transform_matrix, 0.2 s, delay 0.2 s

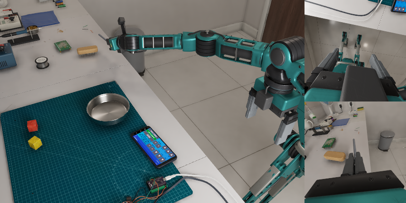R 460 -863 61, 15 -92 -37, -99 -16 1, 8. L 345 -32 198, 0 0 -100, 0 -100 0, 94. Camera 837 321 726, -34 -69 -64, -89 45 -1
right matrix: 0.066 -0.986 0.151 0.460 -0.366 -0.164 -0.916 -0.863 0.928 0.006 -0.372 0.061; gripper: 0.008
left matrix: 1.000 -0.001 -0.001 0.345 -0.001 -1.000 -0.001 -0.032 -0.001 0.001 -1.000 0.198; gripper: 0.094

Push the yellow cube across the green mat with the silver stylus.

right matrix: 0.066 -0.986 0.150 0.460 -0.365 -0.164 -0.916 -0.863 0.929 0.006 -0.371 0.066; gripper: 0.000
left matrix: 1.000 -0.001 -0.001 0.344 -0.001 -1.000 -0.001 -0.032 -0.001 0.001 -1.000 0.198
